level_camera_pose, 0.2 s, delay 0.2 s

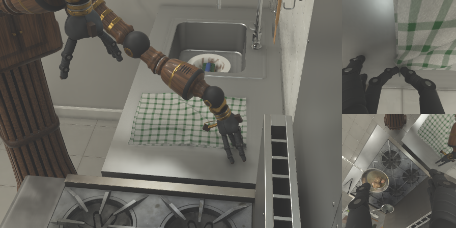R -237 642 985, 0 100 0, 80 0 60, 126, tips 0 -75 145, 23 74 147, 0 74 147, -23 74 147. L 205 1186 1230, 43 90 -9, 22 0 98, 0, tips 0 12 145, 23 -80 144, 0 -5 147, -23 -81 144. Camera 1225, -3 64 77, 100 4 0
R441661496500600500580500560126t500500500i500500500m500500500r500500500 L551797558543590491522500598000t500500500i500500500m500500500r500500500

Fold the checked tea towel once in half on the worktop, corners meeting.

L551793558543590491522500598024t500510499i500477485m500486499r500478485
